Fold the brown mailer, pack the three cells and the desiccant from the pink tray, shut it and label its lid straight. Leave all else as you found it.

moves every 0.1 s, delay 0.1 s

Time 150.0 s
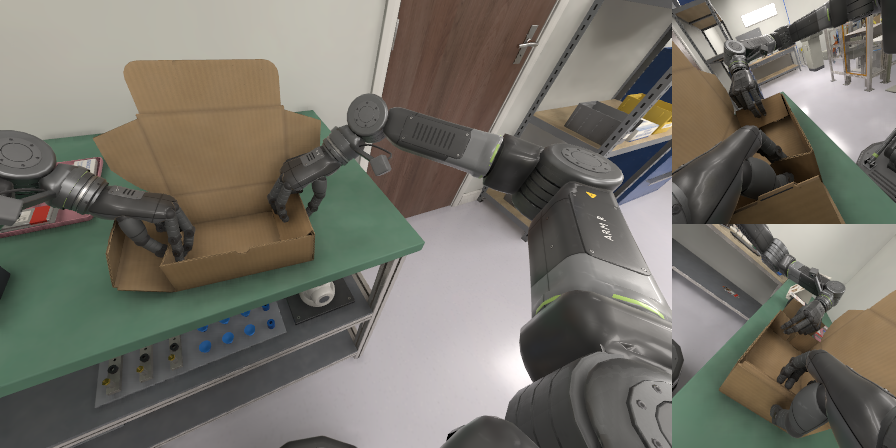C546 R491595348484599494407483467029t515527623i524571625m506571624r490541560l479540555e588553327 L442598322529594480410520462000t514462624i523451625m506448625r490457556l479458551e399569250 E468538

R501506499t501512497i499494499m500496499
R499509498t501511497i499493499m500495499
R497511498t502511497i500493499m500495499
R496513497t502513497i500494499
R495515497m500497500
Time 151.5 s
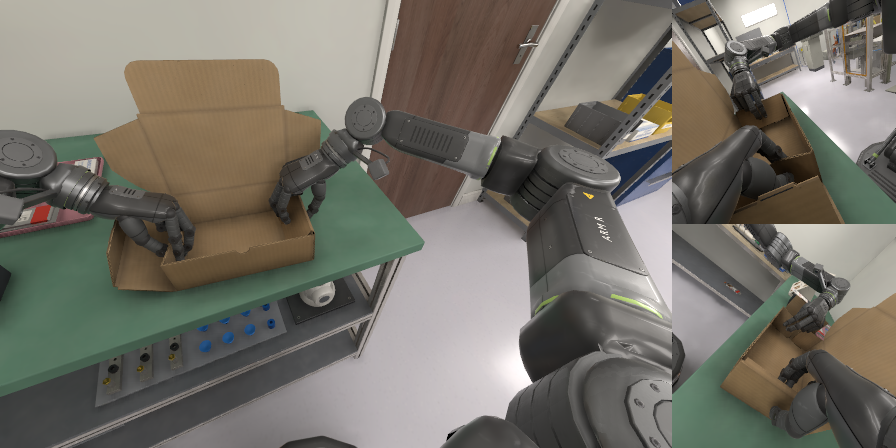C546 R491596349488599497407488466029t515524624i523568625m506568625r490540560l479539559e587553328 L442598322529594480410520462000t514462624i523451625m506448625r490457556l479458551e399569250 E468538

R503505500502500491500t502527492i499489496m499489495r500501500l501500497e491491504
Rt501519495i499491498m499492497r500501499
R501504499499500498500t501513496i499493498m500493498r499501499l501500497
Rt501514495 Lt512467483m498520487
Rt501516495i500495499m500495499r500500499l500501498
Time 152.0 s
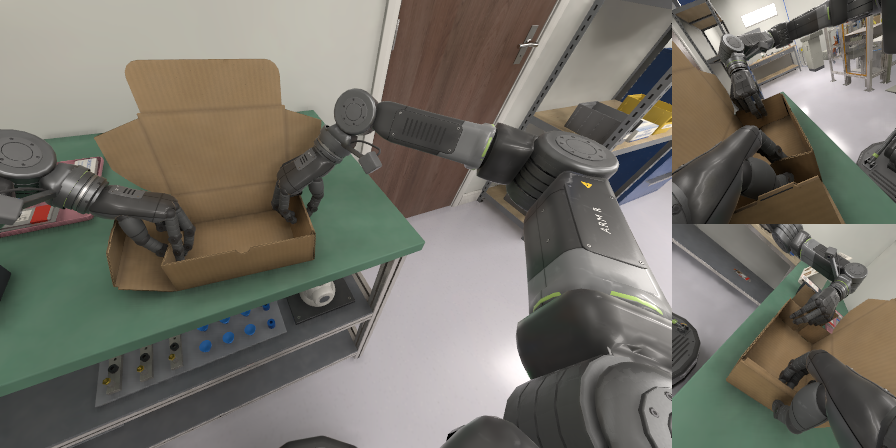C546 R493596349500600501406500466014t515533623i523562624m506562623r490542560l479539557e584549329 L442598322529594480410520462000t514462624i523451625m506448625r490457556l479458551e399569250 E468538

Rt502517495i500494499m500495499
Rt502518494i499493498m500493498l500501498
Rt502520493i499492498m500492498r500499499
Rt502521492i499491497m499491497
R501503499t502522492r500500499l500501499
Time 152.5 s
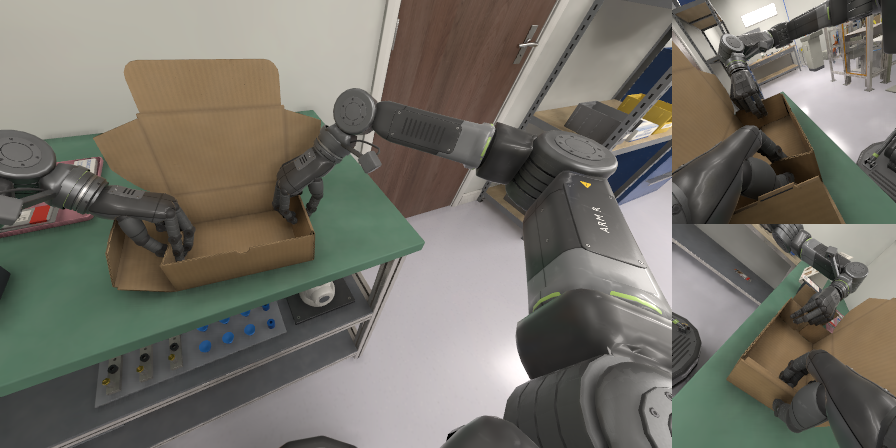C546 R493597349500600500406500466011t515535623i523561624m507561624r490543559l479540554e584549329 L442598322529594480410520462000t514462624i523451625m507448625r490457556l479458551e399569250 E468538

Rt502523491i499490497m499491496l500501499
Rt503523490i498490497m500490496l500501499
Rt503524490r500500499
Rt503525489i498489496m500489495
hold
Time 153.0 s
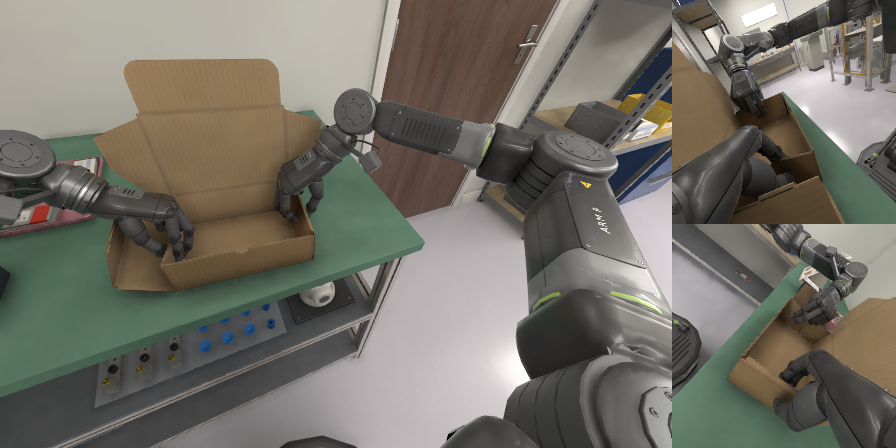C546 R493597349500600500406500466009t515536623i523560624m506560624r490543558l478541553e584549329 L442598322529594480410520462000t514462624i523451625m507448625r490457556l479458551e399569250 E468538

Rt503526488i498488496m499488495l500500499
Rt503523490i499489496m499490495r500500499
R499502498500500498500t501510497i500496499m499496499r500500499
R498502498501500496500t500499500i500501500m500501500r500500501l500500501
R497505498503500492500r500500501
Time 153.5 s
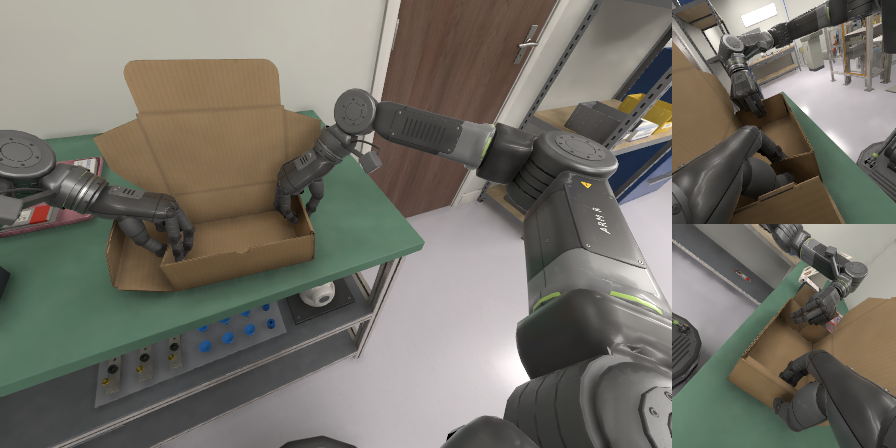C546 R493597349500600500406500466009t515536622i523560624m507560624r490543557l478541552e584549329 L442598322529594480410520462000t514462624i523451625m507448625r490457556l479458551e399569250 E468538

R497508498504500489500t500499500i500502500m501502500
R497509498505501486500t500500499i500502500m500502500
R498511498505501485500
R498512498505500484500
R498511498505500484500t500500501i500501501m499501501r500497510l501498507
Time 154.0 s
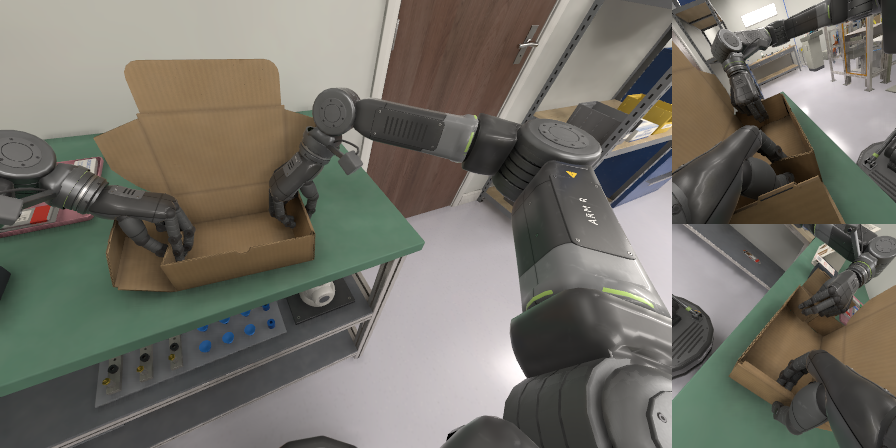C546 R492599349518598507408519467018t515531623i523564625m507564624r490544556l478541553e577546331 L442598322529594480410520462000t514462624i523451625m507448625r490457556l479458551e399569250 E468538

R498509498505500486500t501512497i499494498m499494498r500497507l501498505
R499507499504500489500t503525492i499487496m499488496r500499503l501499502
R500505499503500493500t504531487i498485494m499485493r500500497l501501498
R499503499501500496500 Lt513467482m497520486
Ri498488496m499486494r500500497l501501498
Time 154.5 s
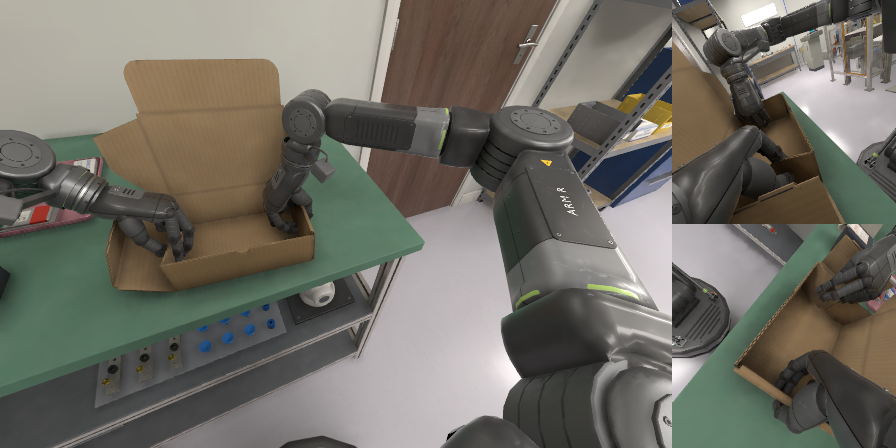C546 R492602349536592513413539469013t515533623i523561624m506562624r490541563l478539557e569544333 L442598322529594480410520462000t514462624i523451625m507448625r490457556l479458551e399569250 E468538

R499502499m500486494r500500497l500501498
Rl500500498
Rt503526489r500501497l500500498
R498501498
Rl500501498
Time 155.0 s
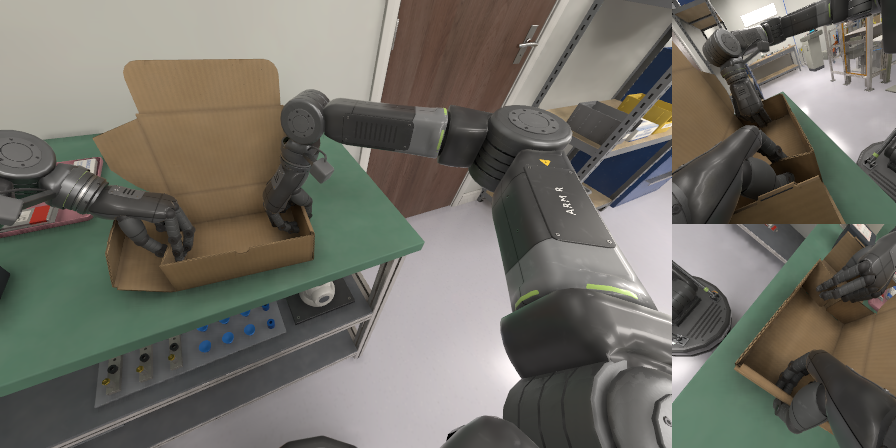C546 R493603349538592513414540469009t515536622i523559624m506561624r490541558l479540553e568544333 L442598322529594480410520462000t515462624i523452625m507448625r490457556l479458551e399569250 E468538

hold
Rr499501499
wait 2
R498504498
R498506498
R498506498
Rt502520492i499493497m499491495
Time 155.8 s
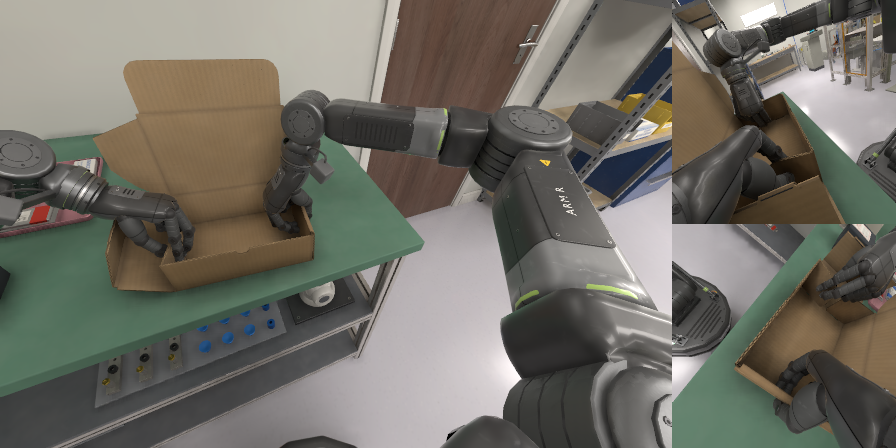C546 R492603349537592513414540469008t515535622i523559624m506560624r490543556l478541551e568544333 L442598322529594480410520462000t515462624i523452625m507448625r490457556l479458551e398569250 E468538

R498503498500500500500t500507498i500498499m500497499
R498500498499500503500t500499500i500501500m500501500
R499496499497500507500t500501500e510501498
R501492499496500511500e517502496
R502489500496500514500
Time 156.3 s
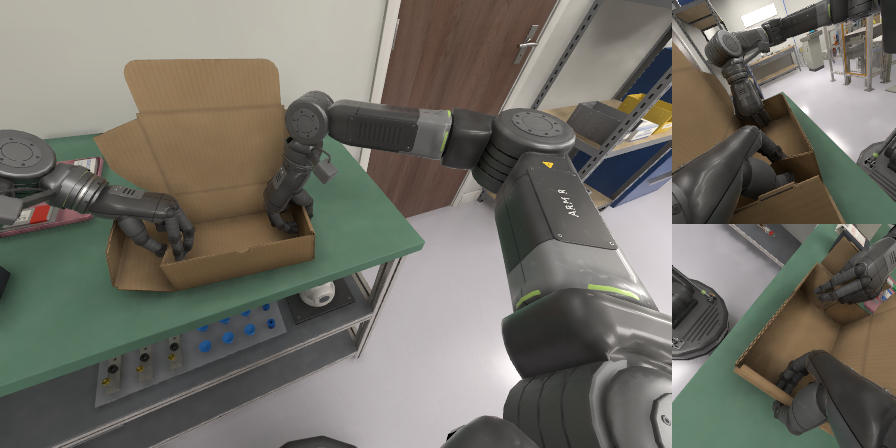C546 R492603349533594511412535468013t515532623i523560624m506560624r490543556l478541551e570544333 L442598322529594480410520462000t515462624i523452625m507448625r490457556l479458550e399569250 E468538

R502488500495500515500
R503489501495500515500t501506498
R503490501495501515500t501507499i501503501m500501501r501497509l501498508
R503490501495501516500t502520495i500498500m500496499r501497507l501498506
R503491501494501516500t503532489i499491497m499491496r500498503l501499503
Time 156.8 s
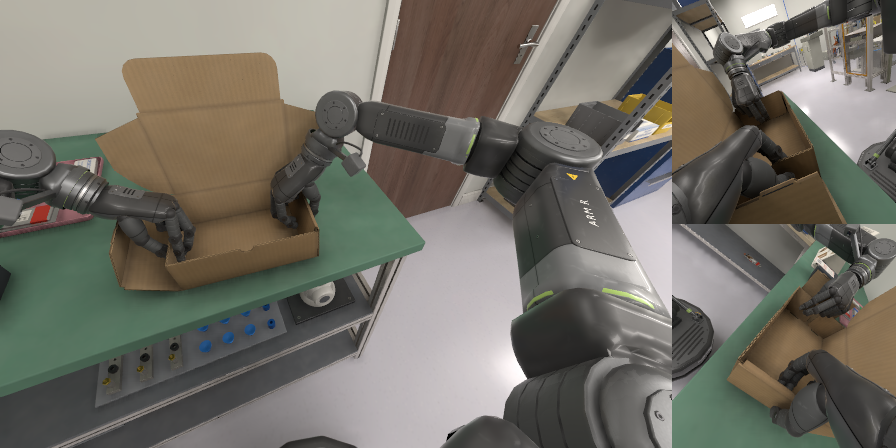C546 R493599349512599504407512466021t515524624i523561624m506561624r490543559l478541553e580548330 L443598322529594481410520462000t516462624i524451625m507450624r490457556l479458550e399569249 E468538

R503494501495501514500t504539484i498486495m499487494r500500497l500500498
R502496502496501511500t504539484i499490496m499491496r500500497
Rt504541483i500496498m500497499r500500497l500500498 L500505498497500499500
R500496501i500498499m500499500r500500497l500501498
Rr500500497l500501498 Lt510467483m498517489
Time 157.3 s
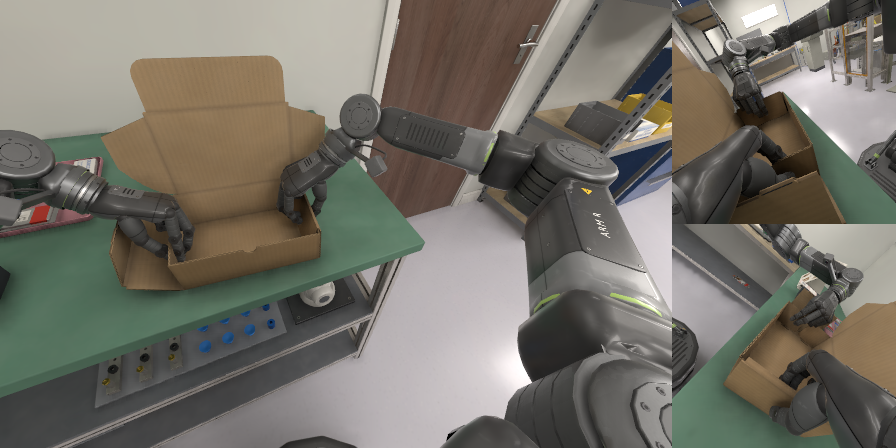C546 R493598349495600498407494464012t515525625i522553622m505552621r490545564l479540555e586552328 L442598322529594480410520461000t517462624i524450626m507450624r490457556l479458550e399569249 E468538

Rt504539483r500500497l500501498
Rl500501498
hold
Rl500500498
hold
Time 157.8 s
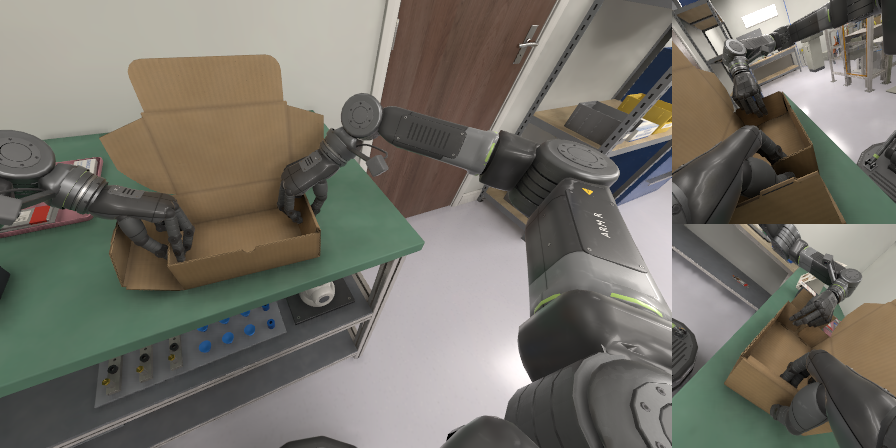C546 R493597349495600498407494465011t515527625i522554622m506554621r489548564l478542552e586552328 L442598322530593480410520461000t516462624i524450626m506450624r490457556l479458550e399569250 E468538

R498499499498502504500
R498502499498502506500
R498505498497502506500
R497506498t504538484
R496506498
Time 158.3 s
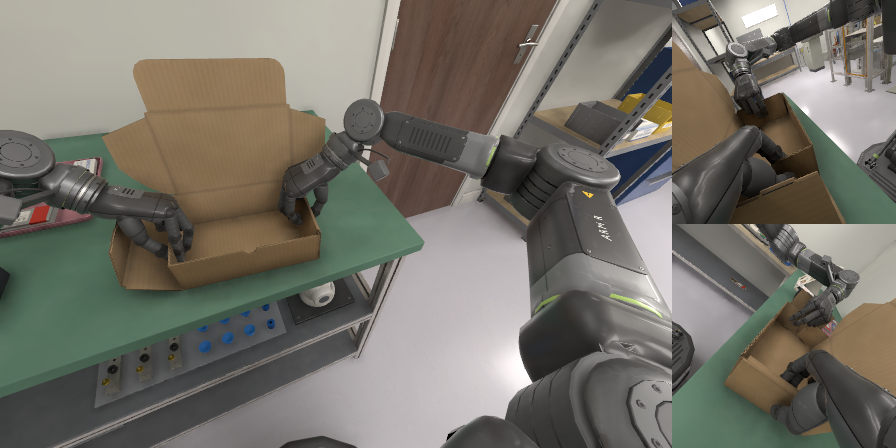C546 R493599349491600497407491465011t515527625i522554622m506553621r489548564l478542551e587553327 L442598322529593480410520461000t516462624i524450626m506450624r490457556l479458550e398569250 E468538

R495508498m500499500
Lt509467483m499516490
R496508498t504538484i499495498m500495497
hold
hold
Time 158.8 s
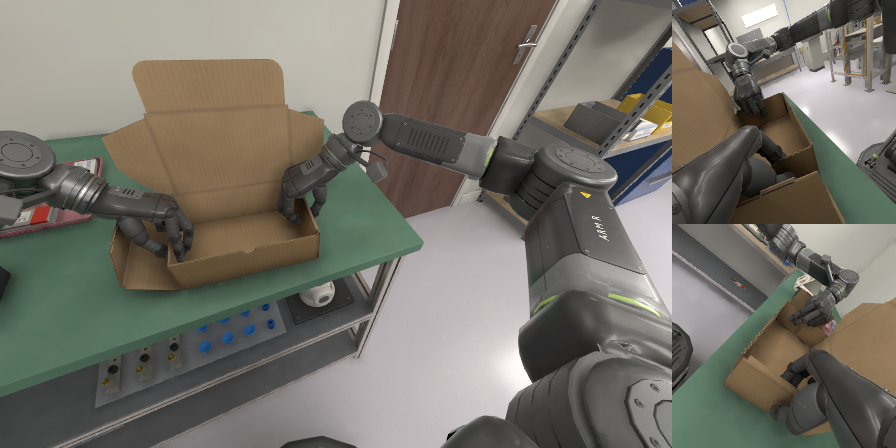C546 R493599350491600498407491466011t515526625i522552621m506552621r489549563l478542550e586553328 L442598322529593480410520461000t516462624i524450626m506450624r490457556l479458550e398569250 E468538

hold
R499503499t502520494i500498499m500498499r500499499
R502499500499500503500t500501500i500501500m500500501r500500501
R504494500503500506500t500499500m500501500r500500501e511498495
R505490499508500508500t500499500i500501500m500502500r500500499
R506491498513500510500t500499500i500501500m500502499r500500499
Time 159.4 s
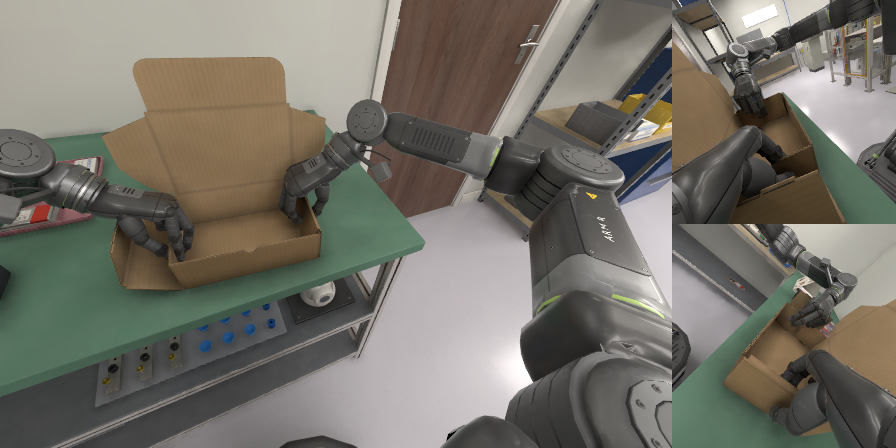C546 R494598349488599500407489465015t515524625i522554622m506554622r489549564l478542550e589553327 L443597322530593480410520462000t516462624i524450626m506450624r490457556l479458550e399569250 E468538

R506496497514500511500t500510499i501508503m500504503r501491502l501497509 Lt508467483i494520490
R505502497514500509500t501521495i500502501m500499501r501492502l501498507
R504504497512500506500t502525492i500497499m500495499r500496500l500499503
R503505498508500503500t503530488i498487496m499487494r500500497
Rt504529487i498486495m499485492l500500498
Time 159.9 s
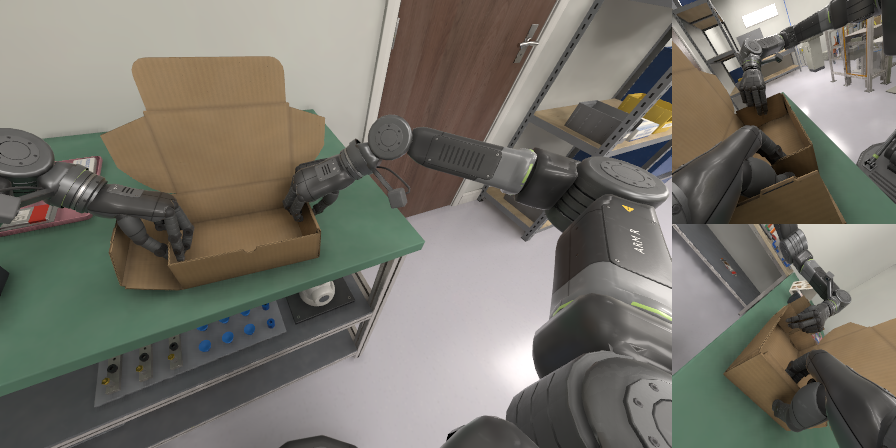C546 R495596350475595520409484462010t515533623i523559624m506558624r490542565l479540557e598553321 L442597322529593480410520461000t516462624i523450626m506450624r490457556l479458550e399569250 E468538

Rm499485492r500500497l501501498
Rt504527488i499488495m499485492r500500497l501501498
R499502498l500501498 Lt507467483m499515491
Rr500500497l500500498
R500503497l500501498
hold
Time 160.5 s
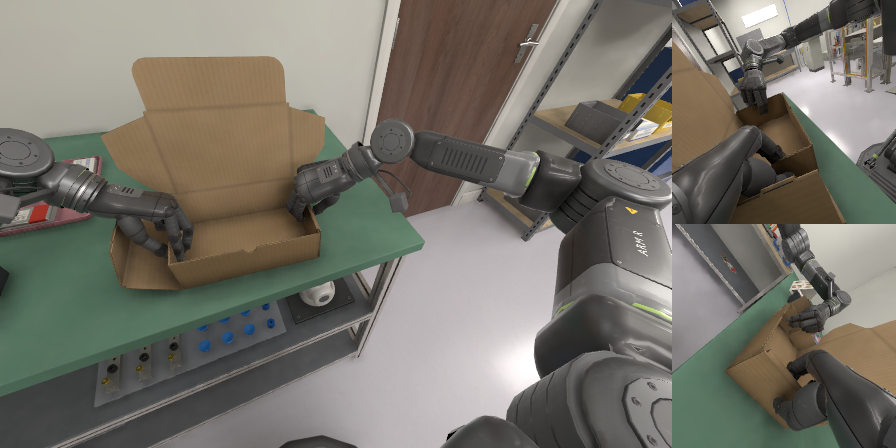C546 R496597350474594523409484462004t515536623i524556623m510556623r490543560l479541553e600553320 L442597322530593480410520461000t516462624i523450626m506450624r490457556l479458550e399569250 E468538

Rt504527488m495485492r500501497l500501499
hold
hold
R499506498
R498509498500498500500
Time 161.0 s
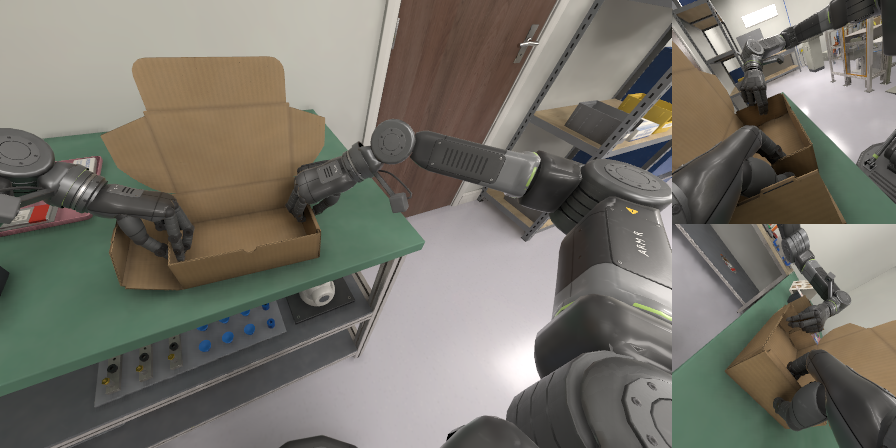C546 R496597350474594523409484462004t515537623i524556623m509555623r490543556l478542551e600553320 L442597322530593480410520461000t516462624i523450626m506450624r490457556l479458550e399569250 E468538

R498512498
R497515498499499499500
R497517498t504529486i498491496m496489494
R497519498t503522491i498493498m497491496
R496519497t501508497i499498499m500497499
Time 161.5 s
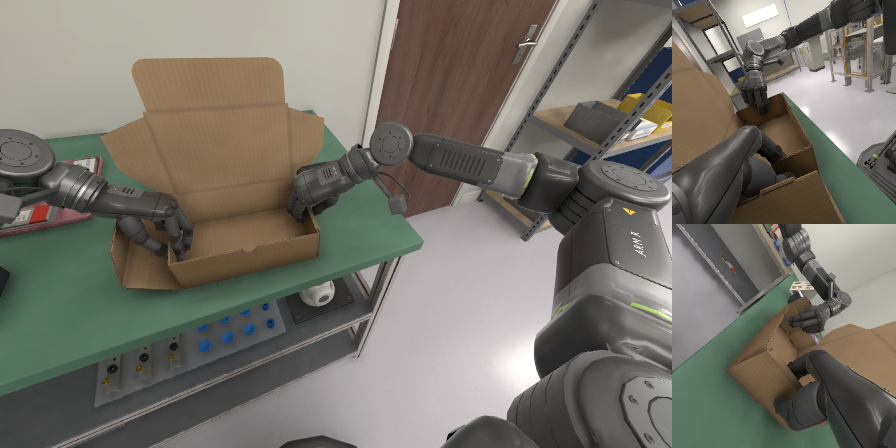C546 R495598351472593524409483461003t515537622i523555623m507555623r490544556l478542551e599554321 L442598322530593480410520461000t515462624i523450626m506450624r490457556l479458550e398569251 E468538

R496520498t501499500i500501500m502500500 Lt506467484m499515491
R496520497t501499500i501502500m501502500
R497519497t501500499i501503500m501503500
R498518497t501501499i501504500m501503500
Ri500502500m501503500
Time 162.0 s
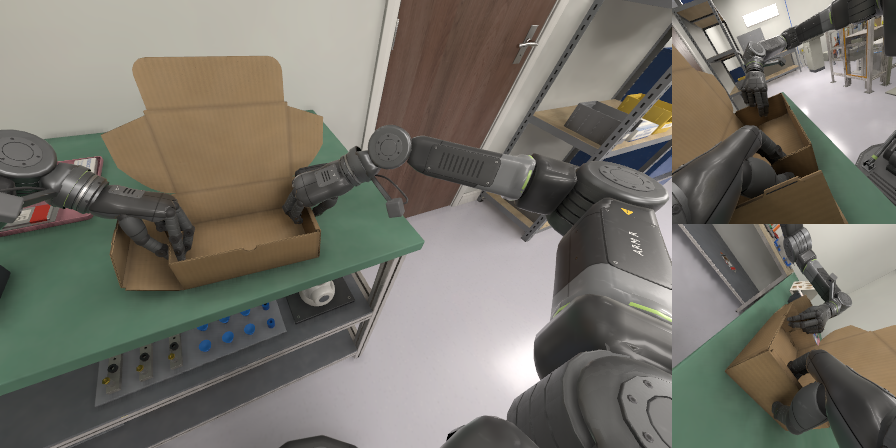C546 R494598351472593525410483461011t515531623i524557623m509557623r490543554l478542551e599554321 L442598322530593479410520461000t516462624i523450626m506450624r490457556l478458551e399569251 E468538

Ri500500501r500500502
Ri500499500
Rt500504499i500499500
Rr500500503
hold
R499514498t501505499r500500504
R500509498496499497500
R501503499493500495500t501506499r500500504
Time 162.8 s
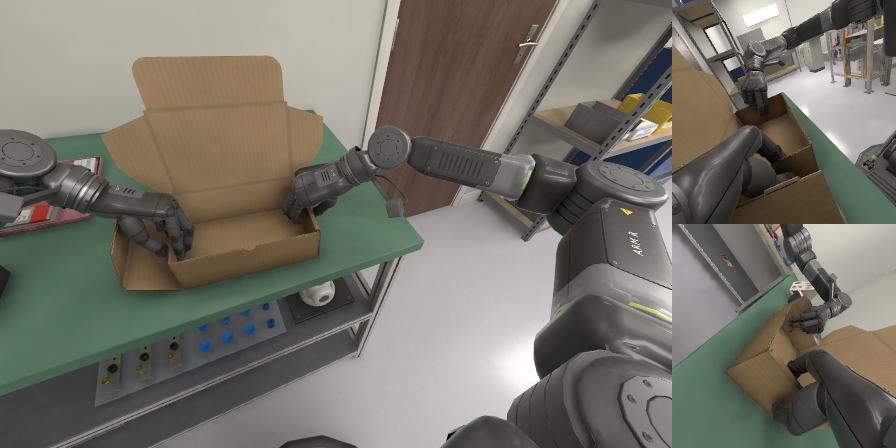C546 R494598350472593524410483461013t515530623i524558623m510560623r490543554l478542551e599554321 L442598322530593478410520461000t516462624i523450626m506450624r490457556l478458551e399569251 E468538

R500497501489501491500r499500505
R499493502487501487500e480490513
R498492502485501485500e475488515
R499492501486501487500 Lt505467484i494521490m499514492
R499495500488500490500
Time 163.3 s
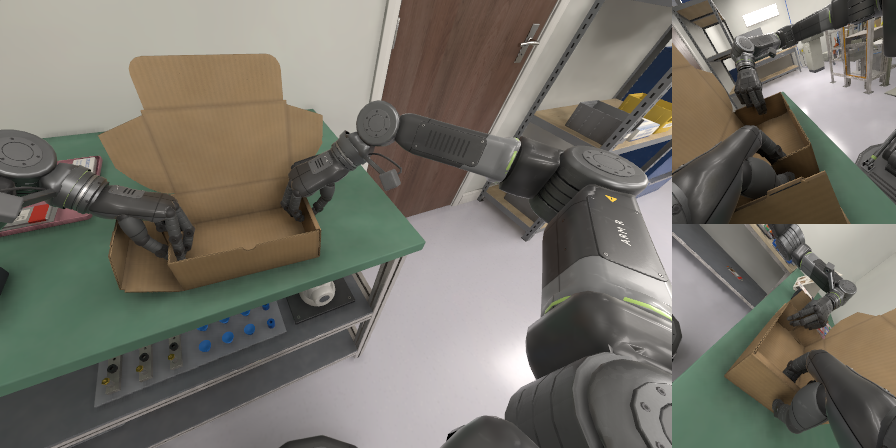C546 R495597350485598510407490464010t516534622i524558623m510560623r489543559l478542551e593551324 L442598321530593478410520461000t516462624i523450626m506450625r490457556l478458551e399569250 E468538

R499497499492500494500r500501499
Rt500501499
R500499499r501501498
R500500499500500499500r501500498
hold
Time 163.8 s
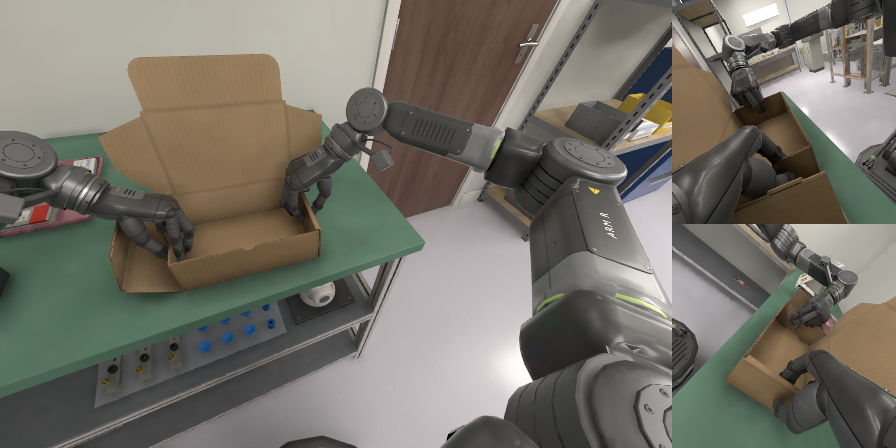C546 R495596350495600498406494465009t516535622i524558623m510560623r490544557l478542551e588550327 L443598321530593478410520461000t516462624i524450626m506450625r490457556l478458551e399569250 E468538

Rt499500500r500499499
Rt499495502i500506502m497501502r500496509l501497509
R499501499500499500500t500500501i499503501l501497508
R498503498t501514497i498495499m497494499r500498505l500499505
R498504498t503528489i498486495m498487494r499501498l500501498 Lt504467483m498513492
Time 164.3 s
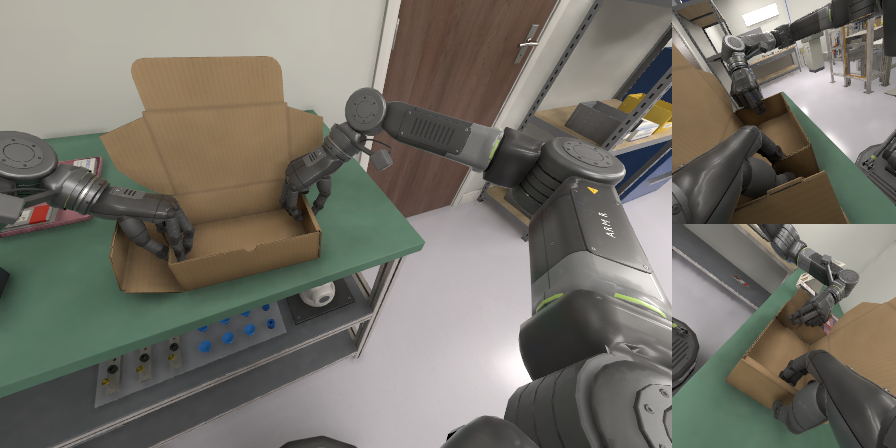C546 R495596350495600498407495465013t515533623i523562625m507561625r491540564l479539558e587550327 L442598321530593478410520461000t516462624i524450626m506450625r490457556l478458551e399569250 E468538

R499504498t503529487i498486495m498486493r500500497 Lt503474489i495516493m499510494
R499504498t504529487i499489496r500500497 L500500499501499499500t501491497i499505498m499504498
Rr500501497l501501498 L501496499501498499500t500501500i499499500m499500500
Rr500501497l501501498 L500494499501498500500i499499500m498499500
Rm501489495l500501498 L500489499502500503500t500498500i499500500
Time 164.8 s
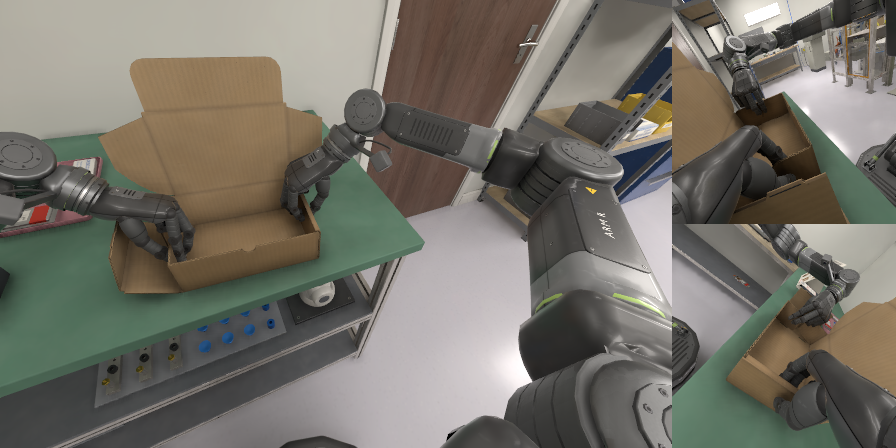C546 R495596350495600498407495464003t515537623i523556623m505556623r490541560l479540555e587551327 L443598322530593479411520460000t516464625i524450626m507450625r490457556l478458551e399570249 E468538

Rr500501497l500500498 L500475499507501508500t500498499i500498500
L501458499512501513500t500500499i500494501m500496500e490471496
Ri497488495l500501498 L502442501515500515500t500506499i500485500m500489500r500500503l500501501e490462497
L501436503515498512500t500500499i500489499m500495500l501503503e493460498
L486444502513498505500t500504500i500489498m500493501r500500504l500501503
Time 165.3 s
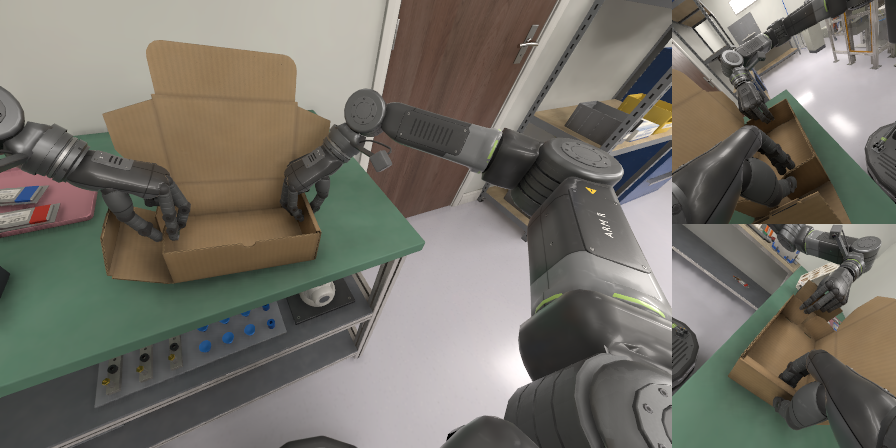C546 R495596350495600498407495465003t516538623i523556624m507556623r490543557l479541552e587551327 L443584322516598491408511462008t515468624i523446627m506445625r490457557l478458551e395560248 E468538

L469455499510498499500t500502500i501496499r500502505l500502505
Rt502526487m498488494 L456473494506497495500t500507500i501493500m500491500r500501504l500501504
L454485490504496493500t500504500i500498501m500495500l500500502
L455497485503493493500t500508500i500493501m500491500r499500502l501500502
L457503482502491495500t500504500i500498500m500496500e480509468
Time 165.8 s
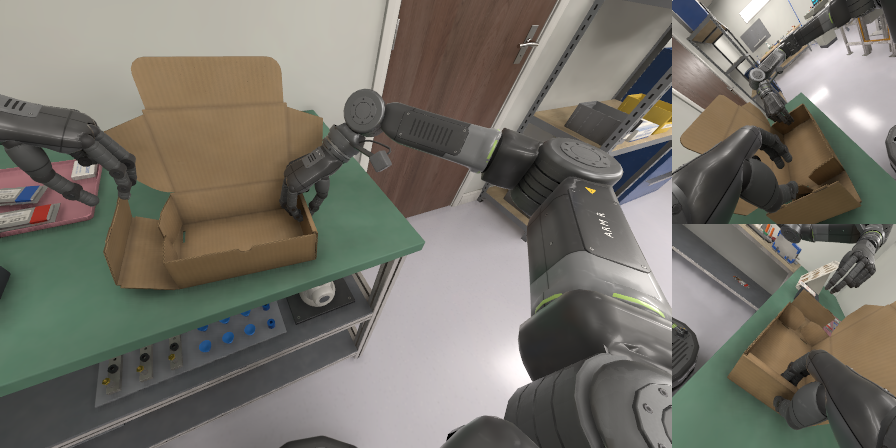C546 R495596350495600498407495465003t516539622i522557624m506557623r490543556l478542551e587551328 L427565322517598508411519459026t515475624i524433625m506434625r490458563l478460557e390553242 E468538

L461507481502489496500t500508500i500493500m500492500l501501503e481509466
L464506482502490496500t500503500i500498500m500498500r500501501l500500502e484508468
L472505486502492497500t500507500i500493500m500493500
L479504489501494498500t500511500i500489500m500490500r500501501
L490502494t500515500i500484500m500485500
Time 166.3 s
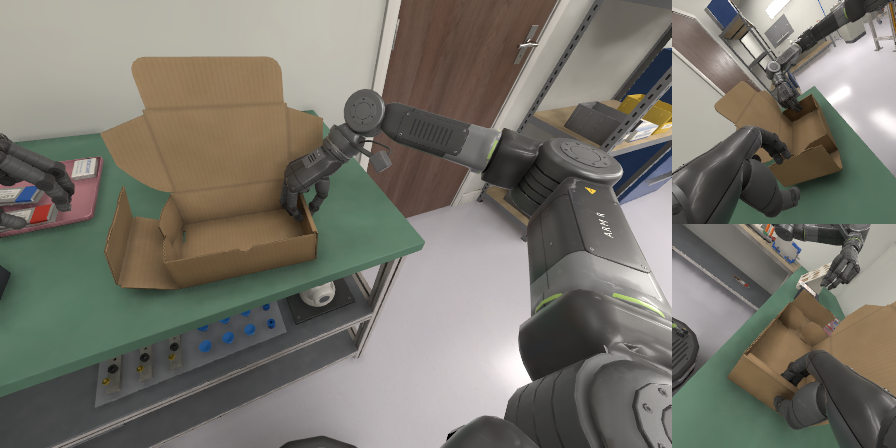C546 R495596350495600498407495465003t516539622i522557624m506557623r490543556l478542551e587551328 L410568314522597514420526446043t515483624i524426626m506425625r490459565l479461560e382557227 E468538

Lt500517500i500483500m500483500
L501499500500500500500t500515501i500485500m500482500
Lt500514500i500486500m500486500
Lt500507500
hold
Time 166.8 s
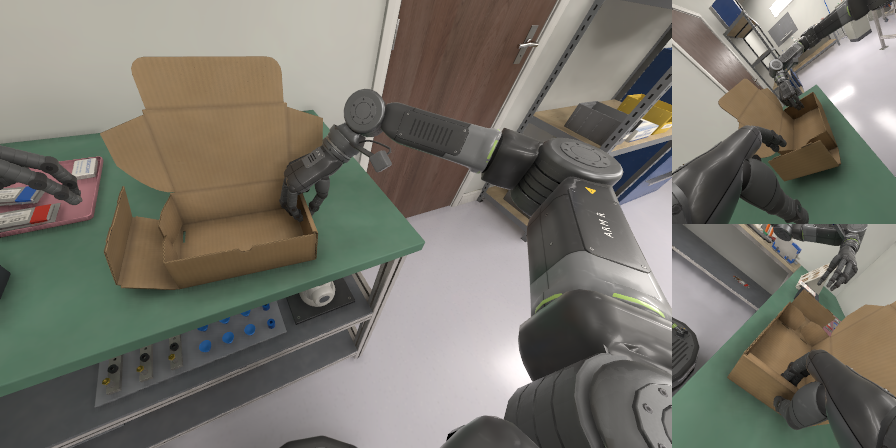C546 R495596350495600498407495465003t516539622i522557624m506557623r490543556l478542551e587551328 L408568313522596515421526445093t515508624i524399626m506400626r490460566l478461560e381558225 E468538

hold
L501499500
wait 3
L494510500501500499500t500502499i500498499m500497499
L487522500502500497500t500503499i500497499m500496500
L484539499503499495500t500504499i500496499m500496500
